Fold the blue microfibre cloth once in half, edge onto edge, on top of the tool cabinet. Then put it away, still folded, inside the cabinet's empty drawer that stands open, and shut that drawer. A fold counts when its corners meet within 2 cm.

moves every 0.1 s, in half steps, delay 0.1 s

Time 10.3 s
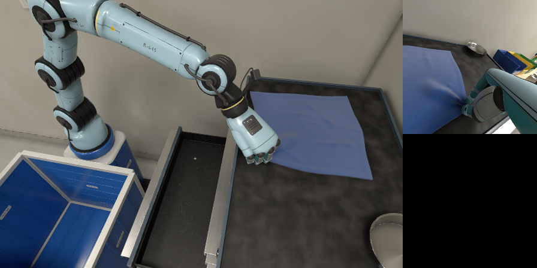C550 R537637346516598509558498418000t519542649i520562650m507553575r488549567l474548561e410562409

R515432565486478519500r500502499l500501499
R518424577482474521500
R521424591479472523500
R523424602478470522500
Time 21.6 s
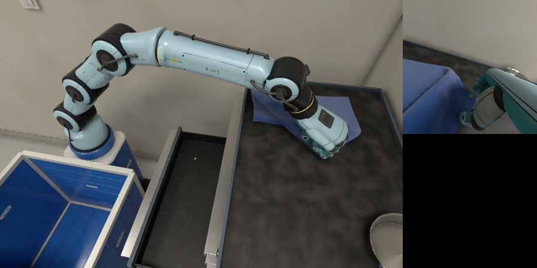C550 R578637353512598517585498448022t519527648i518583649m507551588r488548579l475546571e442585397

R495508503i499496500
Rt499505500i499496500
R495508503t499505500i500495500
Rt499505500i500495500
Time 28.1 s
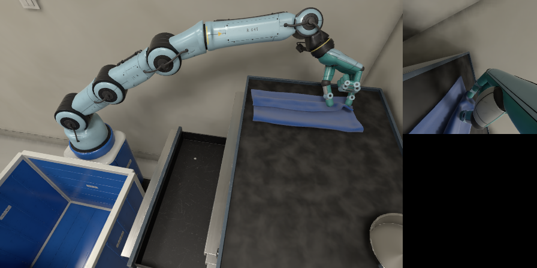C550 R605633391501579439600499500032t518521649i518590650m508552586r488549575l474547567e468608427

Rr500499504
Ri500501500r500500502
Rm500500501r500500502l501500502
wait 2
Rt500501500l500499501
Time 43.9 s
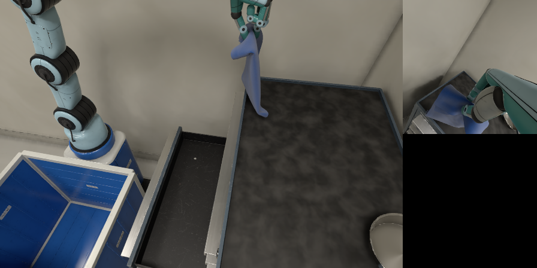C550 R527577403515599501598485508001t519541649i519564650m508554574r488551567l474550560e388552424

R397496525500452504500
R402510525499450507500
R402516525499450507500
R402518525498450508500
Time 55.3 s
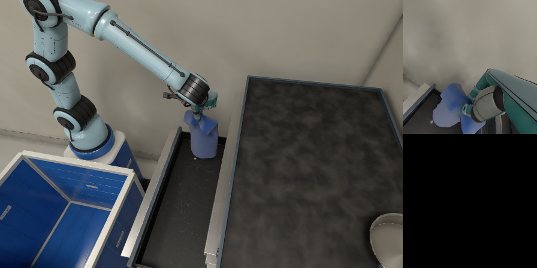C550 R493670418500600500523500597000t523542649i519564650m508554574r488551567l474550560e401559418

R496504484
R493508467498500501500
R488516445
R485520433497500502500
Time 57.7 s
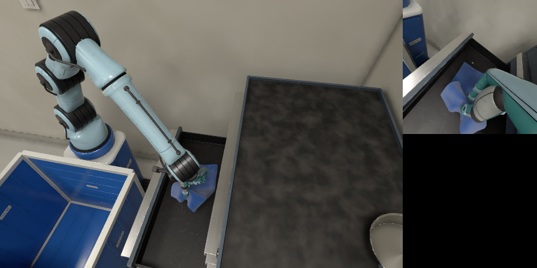C550 R479714356492595470522531593000t522541649i519563650m508554574r488551567l474550560e418574390

R489564451489498501500
R490562457491498500500
R492560461
R491558464494500501500
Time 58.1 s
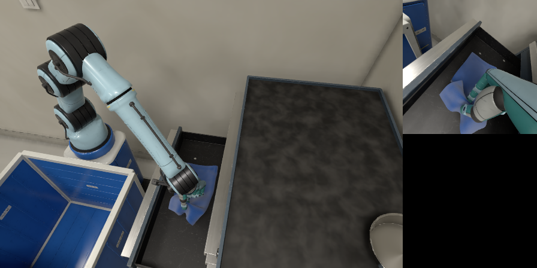C550 R477724348492594466521535591000t522541649i519563650m508554574r488551567l474550560e422580384

R491552468
R493546474496500500500
R495530482
hold
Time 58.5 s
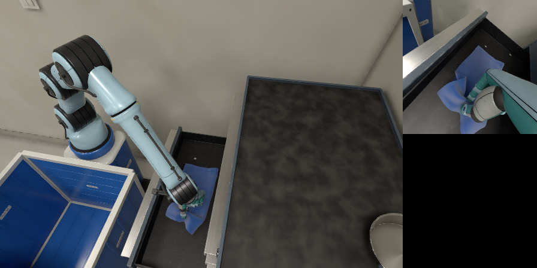C550 R476731344492593464521537591000t522541649i519563650m508554574r488551567l474550560e424584380

hold
hold
hold
R499500494512500498500
R497502486527500494500t496507497i501494498m500499502r500499501l501499502
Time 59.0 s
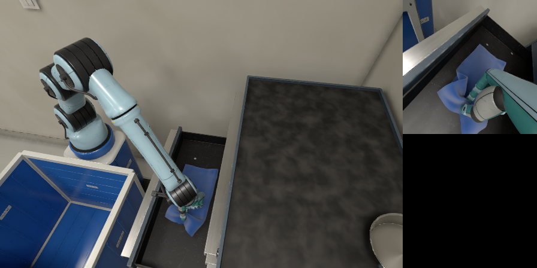C550 R476732343492594466521534591000t522541649i519563650m508554574r488551567l474550560e424585379

R495504480539500492500t495492499i499512501m500498508r500497504l501497503
R496504477544500489500t496480499i499522500m500499508r501496508l501498508
R495506475546500488500t497477500i499526500m500499506r500498509l501497506
R495506475544500489500t499483500i499527498l500500503
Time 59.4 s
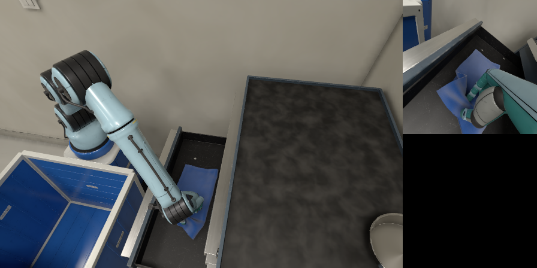C550 R475732341497599486522515596025t518524648i519581650m508552582r488547575l475547567e424590370

R495506480532500491500t499493500i499521497m500500503r500501504l500500502
R496504484t500499500i500514497m500500505r500500502l500500502
R497502486508500498500i500507498
R497502486i500502500l501500502
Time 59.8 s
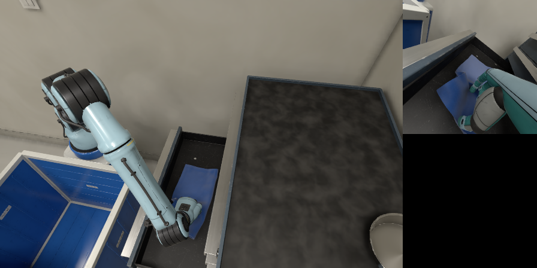C550 R475733338500600499522500597041t518518648i518602647m508552587r488548578l474546570e424596363

R495502487t500503499i500500501
R495500487t500507499i500492502m500500499r500500499l500501500
R498500488t501511499i501487502m500500496r500500496l500500497
R498500488t501510499i501487501l501500497
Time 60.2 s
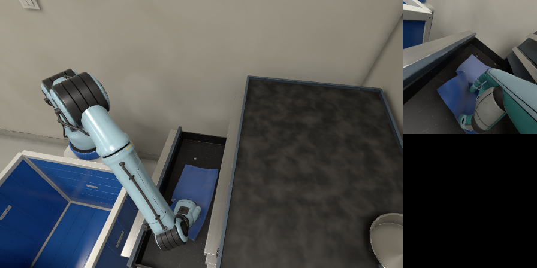C550 R474733336500600500522500597032t518524647i518596649m508552586r488548577l474547570e423596361

R498500488i501491500m500500496r500500496l501501497
R498500488t500504500m500500496r500500497l501501497
R497500486i500498500m500500496r500500497
R497500486t500500501m500500497r500501497l500501497
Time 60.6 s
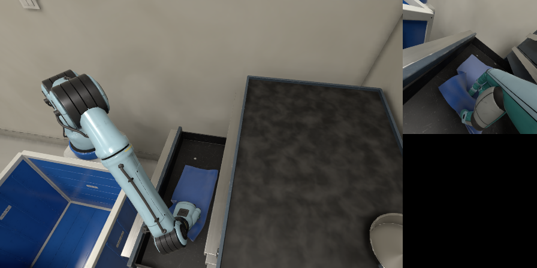C550 R474733334500600500522500597020t518532647i519588649m508552580r488548572l475547565e423597360

R497500486i499500500m500500499l500501499
R498498488m500500501r500501500l500500501
R498486492m500500503r500500502l500499503
R497468495m500500504r500500503
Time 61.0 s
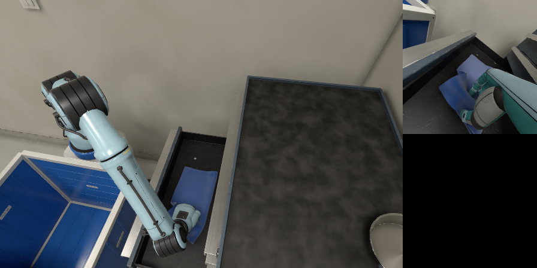C550 R474732332500600500522500597021t518531648i518588649m508552582r488548573l474547566e423597359

R499444498r500500503l500499502
R497422499m500500503l501500502
R492402502t500492500i500501500m500500505r500499504l501499503
R484392504t500488500i500504500r500500502l500500502
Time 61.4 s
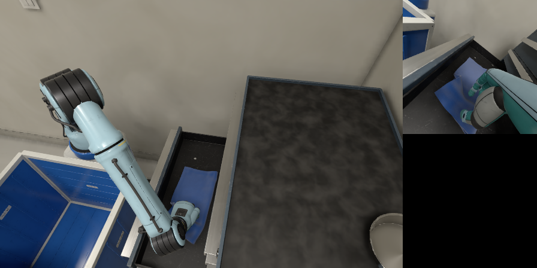C550 R473722332500600500522500597022t518530648i518588649m508552586r489548576l475547569e419591363

R480392505t500488500i500505500r500500503l500500502
R478404505i500504500
R480424505
R484444504
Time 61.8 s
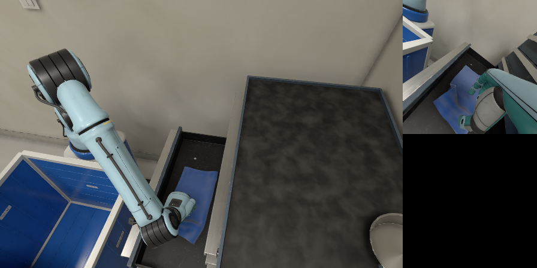C550 R470707333501600500522500597037t518518648i518593649m508552588r489548578l475547571e413582369

R489464501
hold
hold
hold
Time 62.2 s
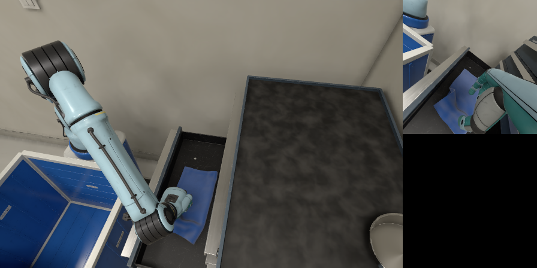C550 R469702333500600500522500597037t518518648i518593649m508552588r489548579l475547571e411580371

hold
hold
R504506516
R508514535
R514524561
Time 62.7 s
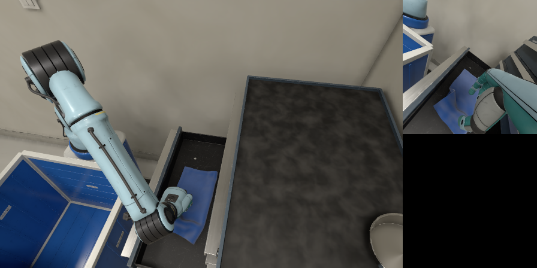C550 R469703335500600500522500597037t518518648i518593649m508552588r489548579l475547571e412580371

R518534582
R523542602
R528548615502500499500
R530550623
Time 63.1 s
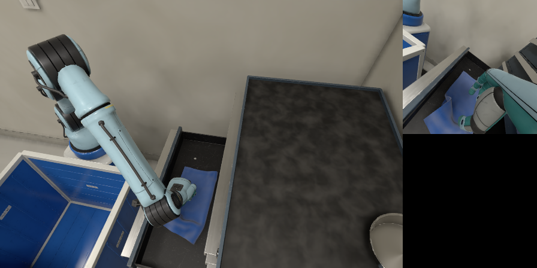C550 R472709349500600500522500598037t518518648i518593649m508552588r489548579l475547571e414579377

R531554629
R529552630502500499500e535498542
R529556626
R524562608
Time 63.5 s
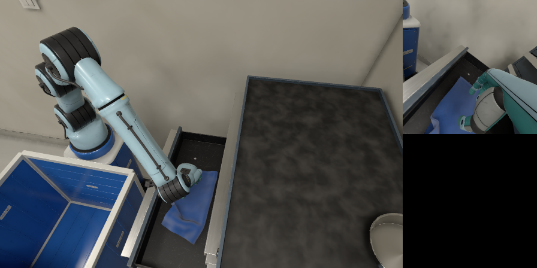C550 R478718372500600500522500598037t518518648i518593649m508552588r489548579l475547571e420579384

R519570588503500498500
R514568561
R509562541
R508552530
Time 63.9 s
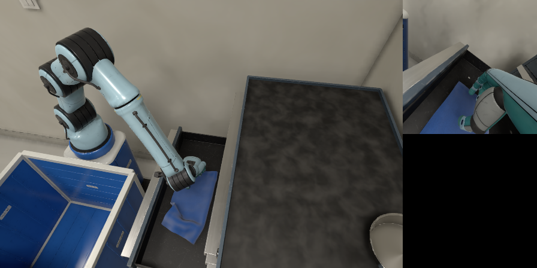C550 R480728381500600501522499598037t518518648i518593649m508552588r489548579l475547571e426583386

R509542529
R514528538
R520516548
R522506556
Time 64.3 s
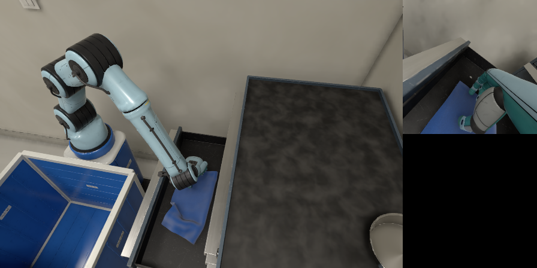C550 R482733387500600502522498597037t518517648i518593649m508552588r489548579l475547571e430586387

R524502560
R522500556
R519500551
R512500534i500501500
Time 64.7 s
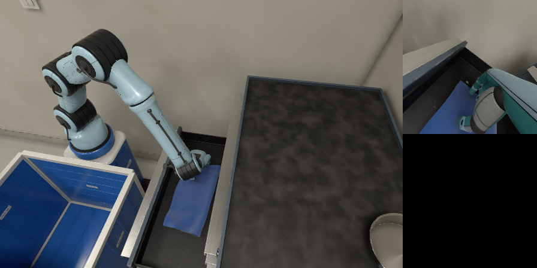C550 R486733396500600502522498598037t518517648i518593649m508552588r489548579l475547571e432585392

R508502518t499501500
hold
Rt499501501
Ri500501501
hold
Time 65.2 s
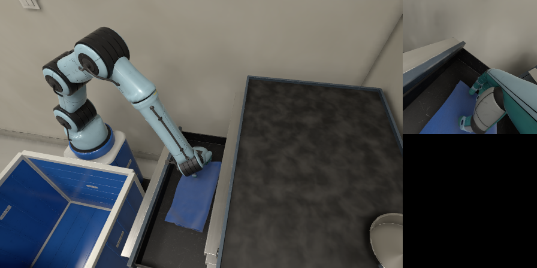C550 R487733398501600502522498597037t518518649i518593650m508552588r489548579l475547571e432585394

R501500502
R509502511499500498500
R518502524500500496500
R528502535498500492500t500501499
R533502543499500489500
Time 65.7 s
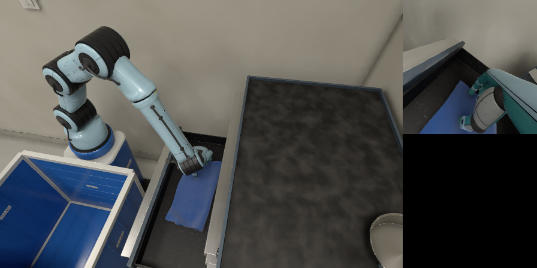C550 R488733400502600501522498597037t518518649i518593650m508552588r489548579l475547571e433585395

R537502546499500489500i499501499
R538500548499500489500
R535500542499502489500
R530500538i500502500
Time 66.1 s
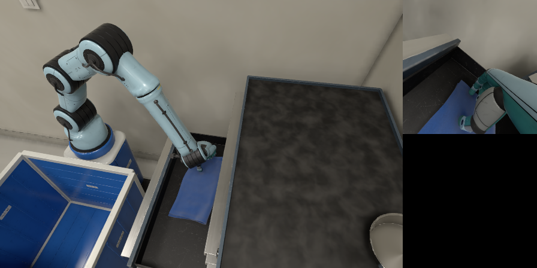C550 R494733407507600500522498598037t518518648i517593649m508552588r489548579l475547571e434585400

R521502525499500494500
R511500515500500496500
hold
Ri501500500
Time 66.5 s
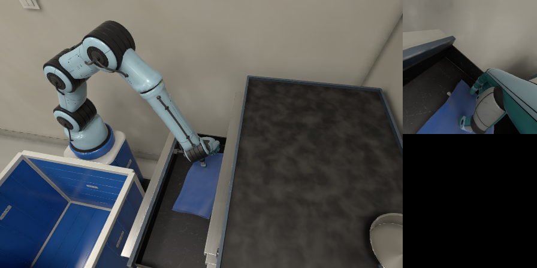C550 R498733411510599499523499597037t518518648i517594649m508552588r489548579l475547571e435585402

R500502500
hold
R500498500
R500484500
R497466499
